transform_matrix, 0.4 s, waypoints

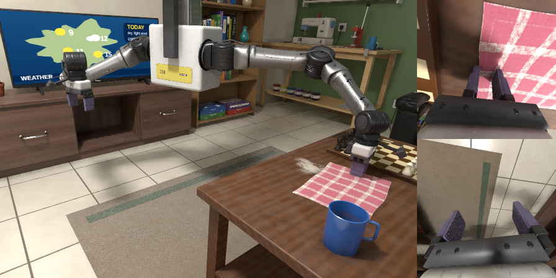R 438 -199 129, 0 0 -100, 0 -100 0, 94. L 108 819 14, 0 0 -100, 99 -16 0, 27. Camera 1085 820 437, -79 -49 -37, -54 84 4
right matrix: 1.000 0.000 0.000 0.438 0.000 -1.000 0.000 -0.199 0.000 0.000 -1.000 0.129; gripper: 0.094
left matrix: 0.165 0.986 -0.003 0.108 0.986 -0.165 -0.002 0.819 -0.002 -0.003 -1.000 0.014; gripper: 0.027

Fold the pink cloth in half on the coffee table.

right matrix: 1.000 0.002 0.000 0.438 0.002 -1.000 0.000 -0.200 0.000 0.000 -1.000 0.129
left matrix: 0.165 0.986 -0.004 0.109 0.986 -0.165 -0.002 0.817 -0.003 -0.003 -1.000 0.012; gripper: 0.018
